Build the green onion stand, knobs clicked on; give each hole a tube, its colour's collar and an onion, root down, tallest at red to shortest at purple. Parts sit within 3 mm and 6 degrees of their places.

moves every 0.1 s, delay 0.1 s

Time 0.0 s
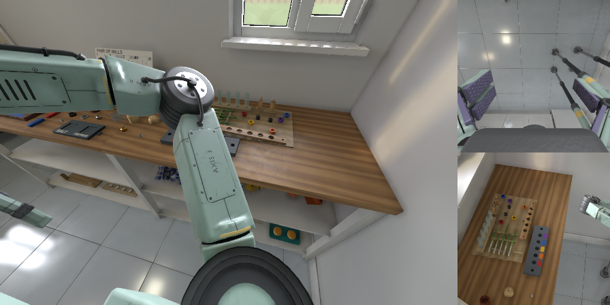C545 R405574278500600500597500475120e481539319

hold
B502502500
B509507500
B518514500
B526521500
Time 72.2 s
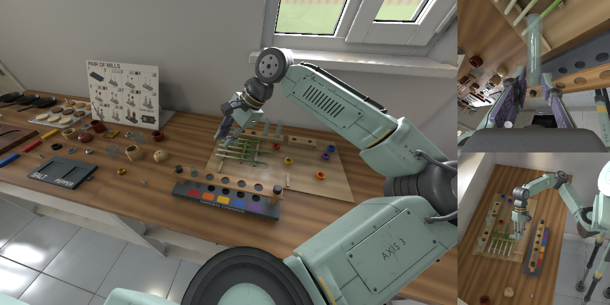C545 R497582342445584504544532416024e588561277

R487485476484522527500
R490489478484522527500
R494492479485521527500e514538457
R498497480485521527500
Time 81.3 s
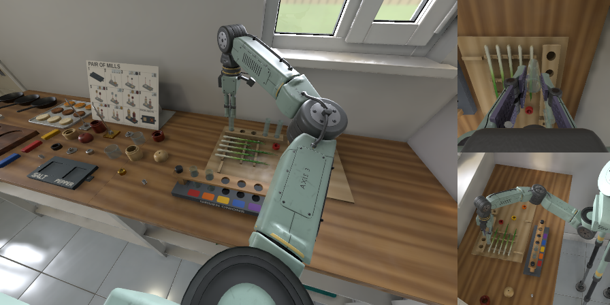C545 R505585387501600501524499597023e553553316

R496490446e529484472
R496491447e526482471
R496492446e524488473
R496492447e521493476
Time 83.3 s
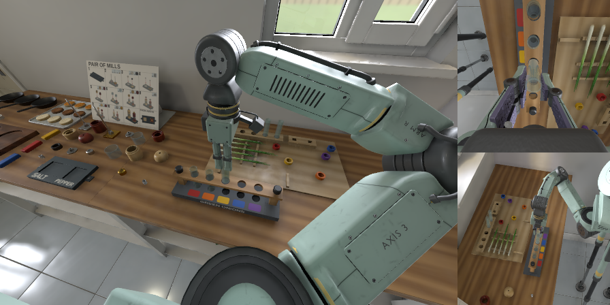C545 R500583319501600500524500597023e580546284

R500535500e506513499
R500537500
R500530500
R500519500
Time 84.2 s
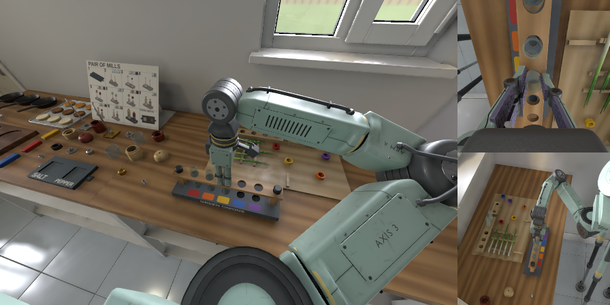C545 R500600319500600500524500597023e582553285

hold
hold
hold
R500497500500500500510
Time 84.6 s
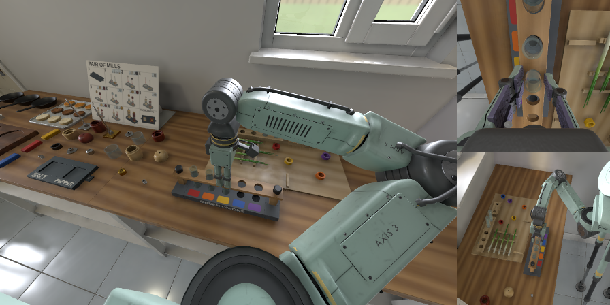C545 R500600319500600500524500597034e582553285

R500482500
R501467503e495484498
R510470518e497489498
R521482535e499500501
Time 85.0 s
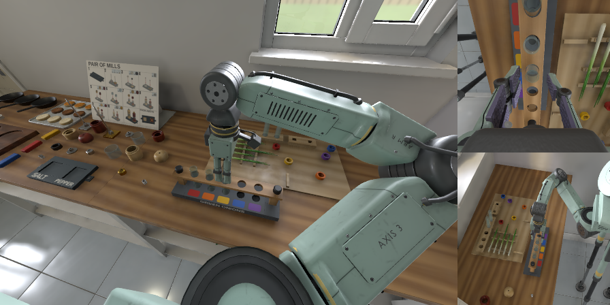C545 R501590322500600500523500597044e581549285

R527493544e500507505
R528497546e499507507
R528498547e498506508
R528500547e496503509
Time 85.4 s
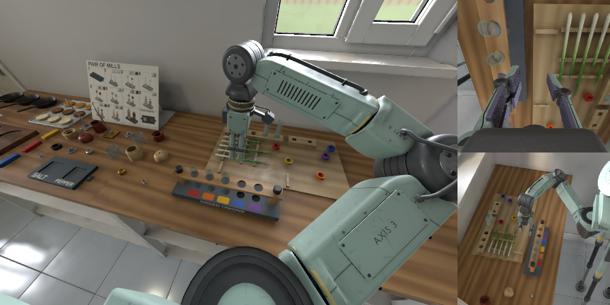C545 R513587340500600499524501597044e581552287

R528501548e493491506
R528500547e491489507
R529499547e490496512
R528501547e489503517
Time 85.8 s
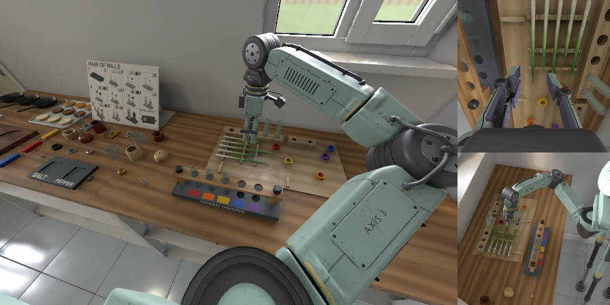C545 R525587360500600499524501597044e577550291

R528502548501501499500e487504520
R528502547e485504521
R528502547e482504523
R527504546e479503524
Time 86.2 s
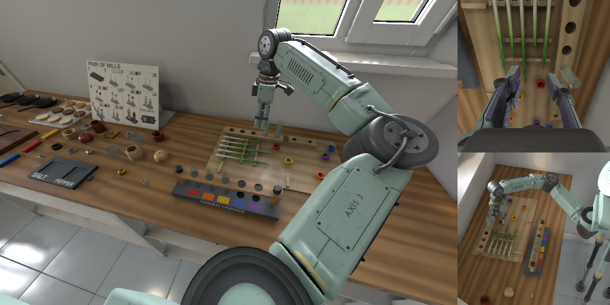C545 R535587378500600499524501597044e572551298

R526508544
R524511539
R514509524
R505504509
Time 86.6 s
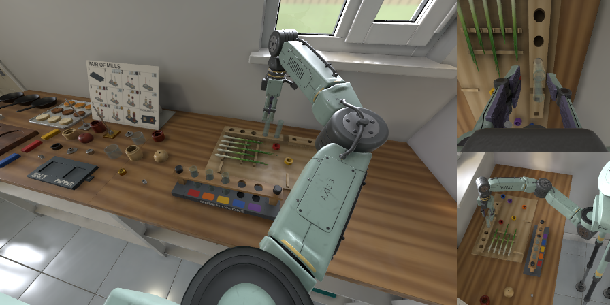C545 R545590395500600499524501597044e561554310

hold
hold
hold
hold
R500500501
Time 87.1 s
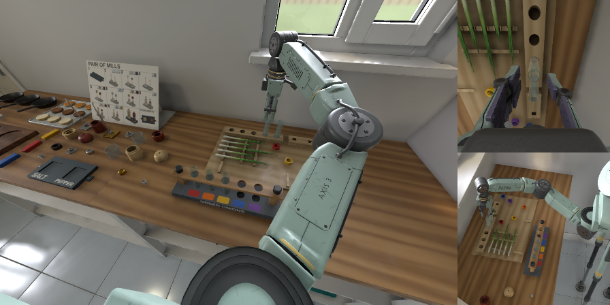C545 R545591395500600500524500597044e562554310

hold
hold
hold
R501512500
R502523500
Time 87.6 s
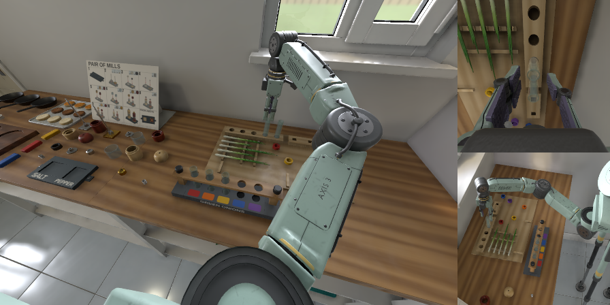C545 R545591396501600500524500597044e562555310

R502525500e508510497
R501519500
R500510500
hold
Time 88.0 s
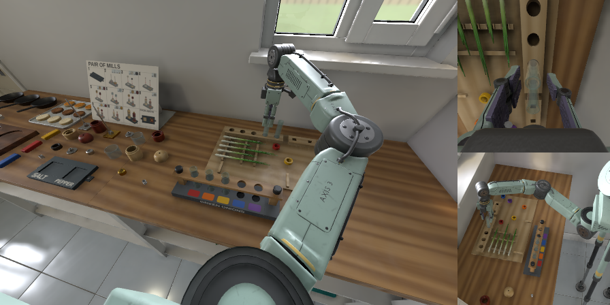C545 R546601396501600500524500597044e565559310

hold
R499500499500500500476
hold
R500500500
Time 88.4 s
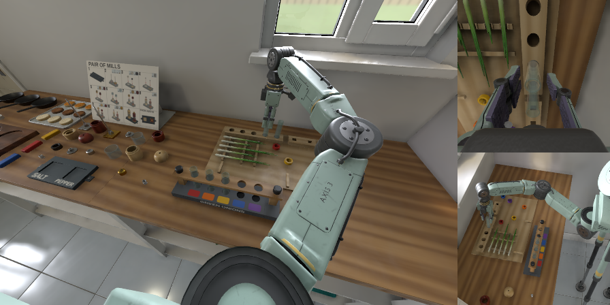C545 R546601395501600500524500597043e565559309

hold
hold
hold
hold
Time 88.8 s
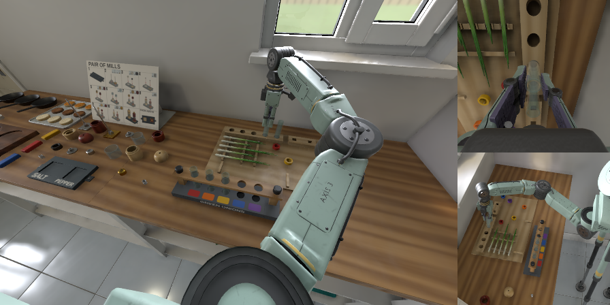C545 R546601395501600500524500597023e565559309

hold
R500500500500500500496
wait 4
R500481500
R499465497
R492465482e504481488
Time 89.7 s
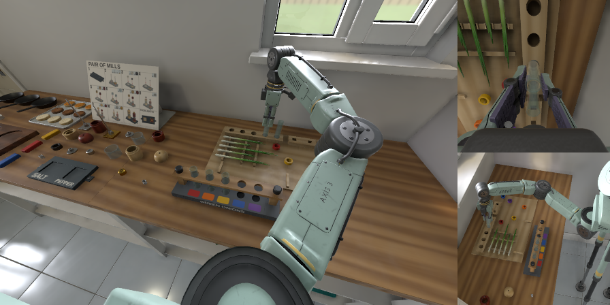C545 R546596395500600500524500597023e563556310

R485477465e519485475
R482484455e525489470
R480487452e523491470
R479490452499500501500e520494472
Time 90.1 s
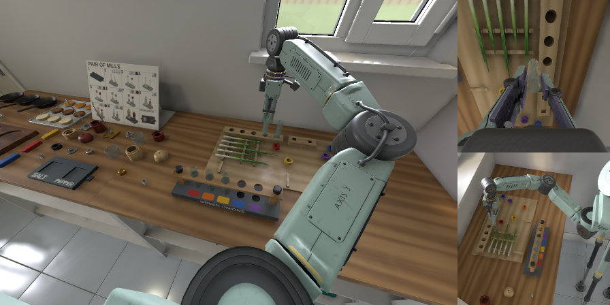C545 R540586381501600501524499597023e572550298

R480491452e518495473
R480491451e516494473
R479492451e513494475
R479492451e511494476
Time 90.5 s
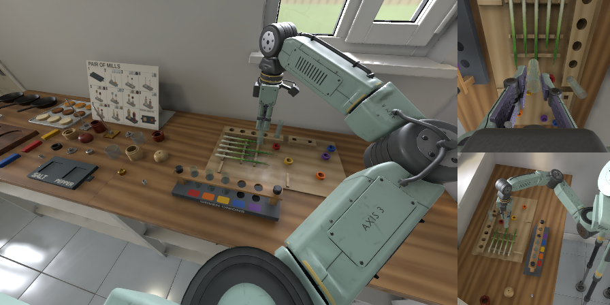C545 R531582360501600501524499597023e579547287

R479492450e510494477
R479492451e508493478
R479493451e507493479
R480494452e506494480
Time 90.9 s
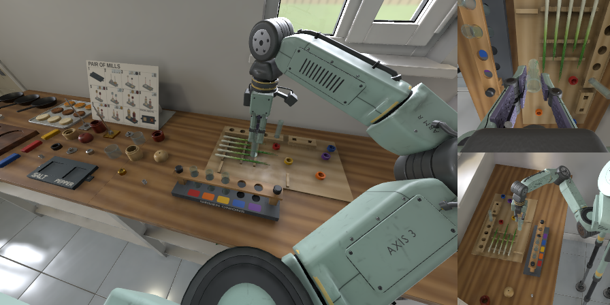C545 R522578340501600501524499597023e583544277

R479495451e505494480
R480500454e504495483
R483504459e503497486
R490504475
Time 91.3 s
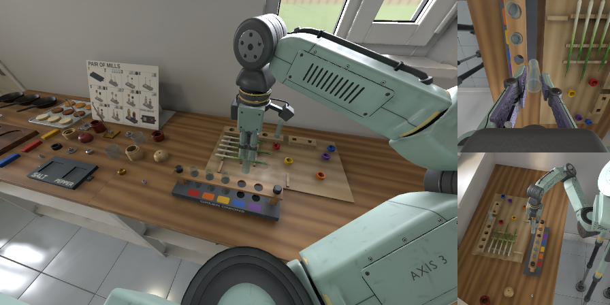C545 R514578320501600501524499597023e585542269

R496501491
hold
hold
R500506500
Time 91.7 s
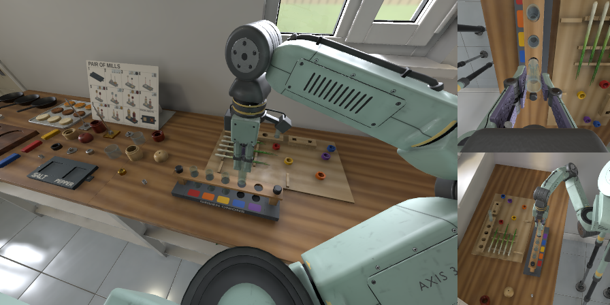C545 R512578316500600500524500597023e585542268

R500513500
R500522500
R501528500e505511499
R500535500e506513499
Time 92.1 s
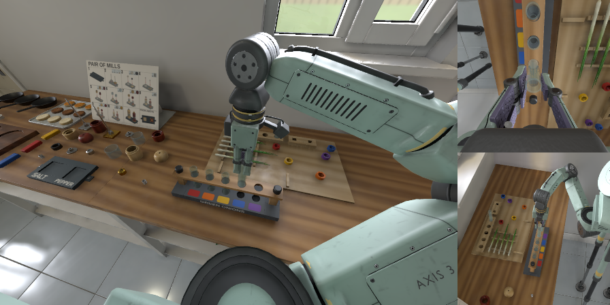C545 R512585316500600500524500597023e586546269

R500536500e505514501
R500529500e504512501
R500520500e503508500
R500509500
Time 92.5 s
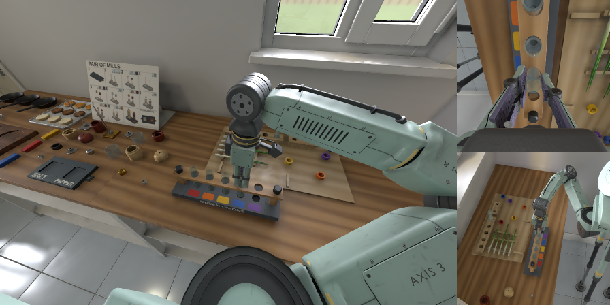C545 R512598316500600500524500597023e588551269

hold
hold
R500500500500500500511
hold
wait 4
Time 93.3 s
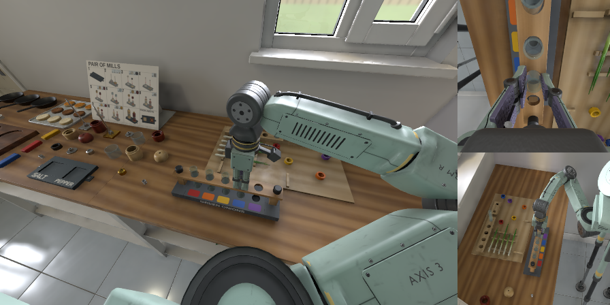C545 R512600316500600500524500597023e588551269

hold
hold
R500490500500500500510
R500473500
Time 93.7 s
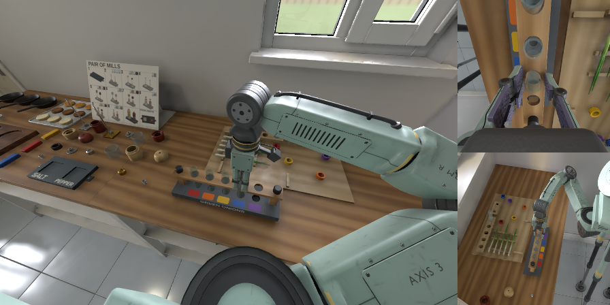C545 R512600316500600500524500597035e588550269

R506467510
R516476527e496494505
R525489540e497501509
R529495546e497504512
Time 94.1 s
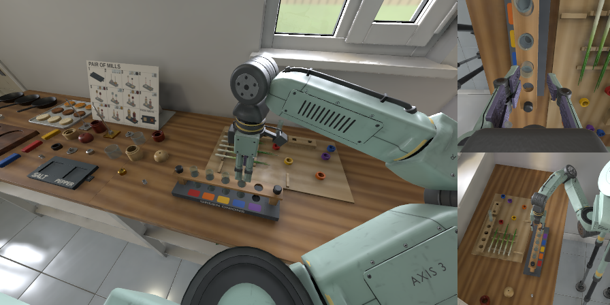C545 R517588323500600500524500597044e587548271

R528497546e497505514
R528498547e496506517
R529500547e495506518
R529501547e493504519
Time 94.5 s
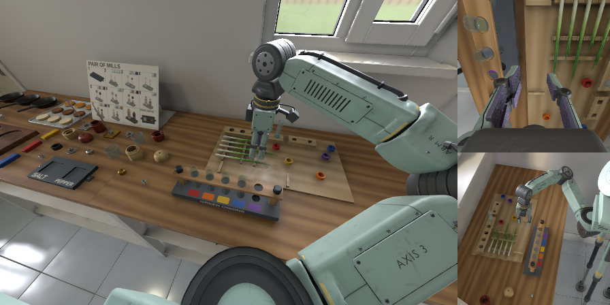C545 R528587342500600499524501597044e585551278

R529500547e491502520
R529500547e489502523
R528501547e488502523
R528502546e486502524
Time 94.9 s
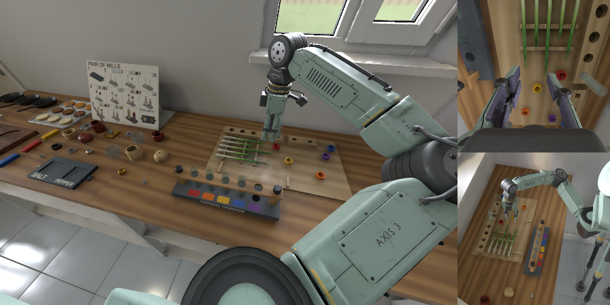C545 R541587362500600499524501597044e580552288

R529502546e484503526
R529502546e481503528
R527505545e478504529
R525510543e476505530
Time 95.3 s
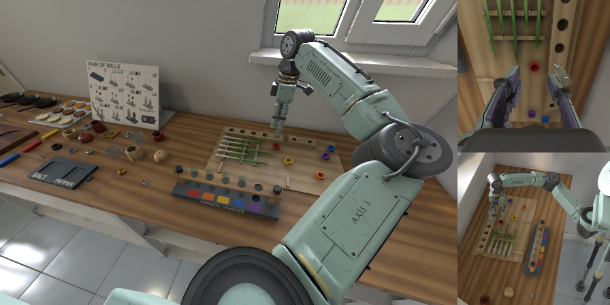C545 R553588382499600499524501597044e572553300

R519510531
R510506515
R502502504
hold
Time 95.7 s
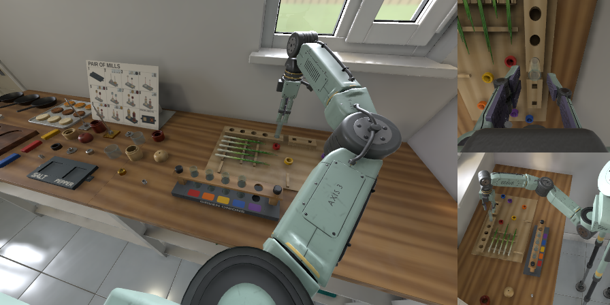C545 R559591392500600499524501597044e567555306

hold
R502512500
R502523500
R502526500
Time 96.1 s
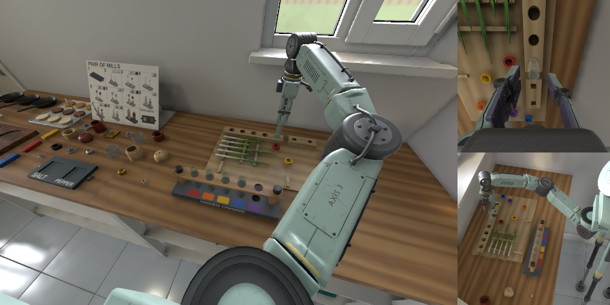C545 R559594392500600500524500597044e569557305

R500519501
R500510500
hold
hold
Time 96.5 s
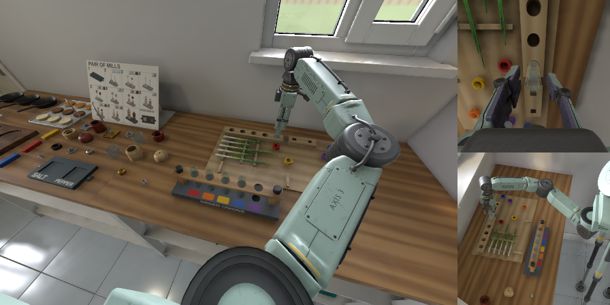C545 R559601392501600500524500597044e570560305

R500499500500500501475
hold
R500500500500500500500
hold
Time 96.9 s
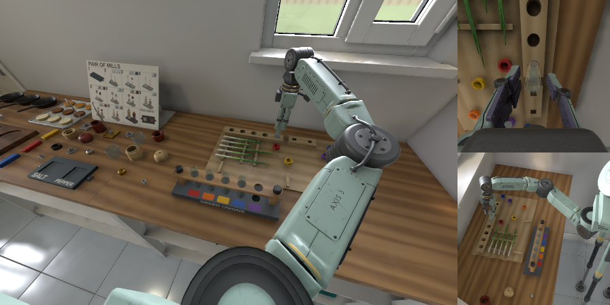C545 R559601392500600500524500597038e570560305

hold
hold
hold
hold
